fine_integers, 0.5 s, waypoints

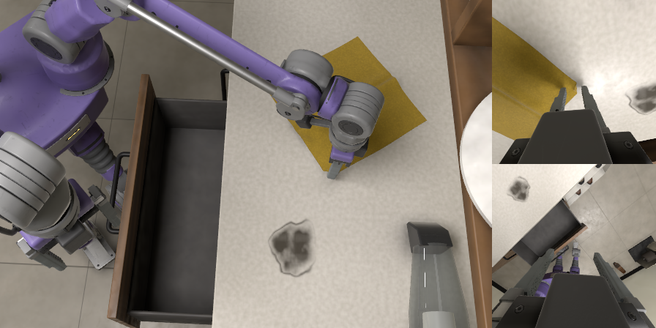R 426 -38 1196, 0 0 -100, 0 -100 0, 80. L 527 410 910, 0 0 -100, 55 -83 0, 30. Camera 698 6 1899, -27 26 -93, 67 74 1
42632,-3754,119578,31414,0,9,8000,52730,41018,90971,-30070,-9091,50,2995

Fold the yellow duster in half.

42618,-3793,119569,31418,7,11,8000,52723,41039,89403,-30062,-9072,25,2995
